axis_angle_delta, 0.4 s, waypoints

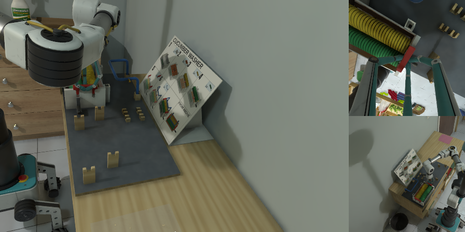R 375 -146 105, -3 8 -100, -8 -99 -8, 11, tips 0 -18 199, 6 7 196, -4 8 196. Base. Camera 245 -1051 635, 42 71 -57, 90 -41 16

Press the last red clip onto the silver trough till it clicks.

position: 0.0 -0.1 0.2; rotation: -0.84 -0.54 -0.04 0.1; gripper: 1.5; thumb: 0.0 -0.3 0.0; index: 0.2 0.2 0.0; middle: -0.2 0.1 0.0
base: 0.0 0.0 0.0
